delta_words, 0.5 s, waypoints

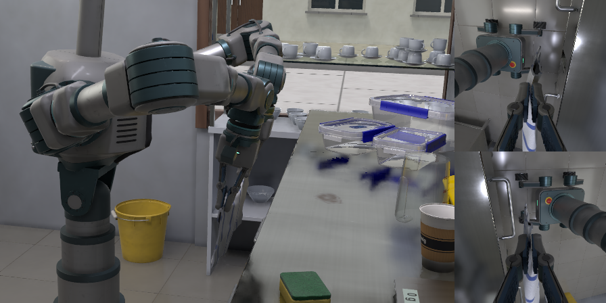R 7 397 1226, -20 98 4, -96 -21 18, 3. L 50 397 1471, -20 98 5, 96 21 -18, 2. Base. Camera 501, 1 24 97, 100 -3 0

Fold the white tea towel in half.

R right 106 down 27 near 19 tipaway 2 tipleft 10 open 2 L right 106 down 26 near 20 tipaway 1 tipleft 10 close 1 B500500500
